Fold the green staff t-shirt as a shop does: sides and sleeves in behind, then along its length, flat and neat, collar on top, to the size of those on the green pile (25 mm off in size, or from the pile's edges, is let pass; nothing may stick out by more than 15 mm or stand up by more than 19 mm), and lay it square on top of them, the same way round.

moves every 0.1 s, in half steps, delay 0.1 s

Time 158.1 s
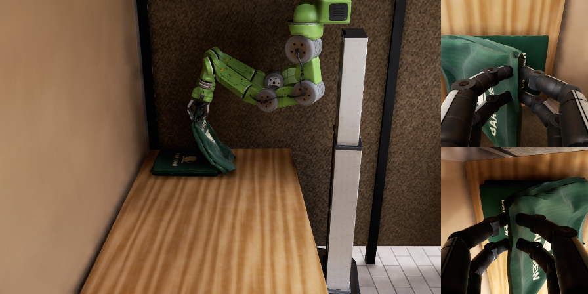C522 R473663793470595501595530495004t519487647i518508645m482508645r482488646e564632788 L471663745469595501405469505004t519512646i518491646m482491646r482511646e552631707

hold
hold
hold
R502502499 L502502499
R502514499e497514499 L502514499e497514502
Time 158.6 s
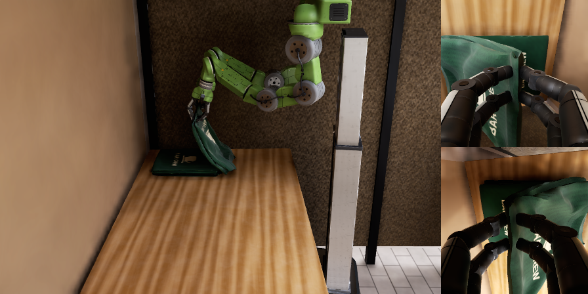C522 R474663793469595501595531495004t519487647i518508645m482508645r482488646e564632788 L471663745469595501405469505004t519512646i518491646m482491646r482511646e552631707

R502530499e497530499 L502530499e497530502
R502540499e498540501 L502540499e498540501
R502538499e497540499 L502538499e498540501
R503530501e496536501 L502530499e497534502
R503514501 L502514499e497518502
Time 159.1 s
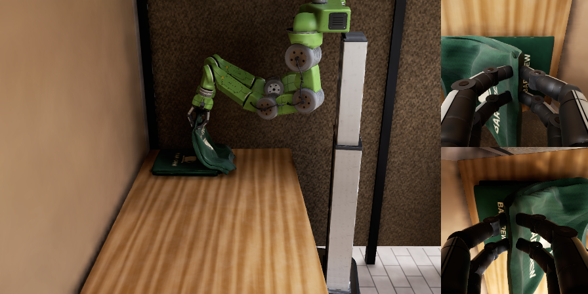C522 R473672793470595501595530495004t519487647i518508645m482508645r482488646e564640788 L471672745469595501405469505004t519512646i518491646m482491646r482511646e552639707

hold
hold
hold
hold
hold
hold
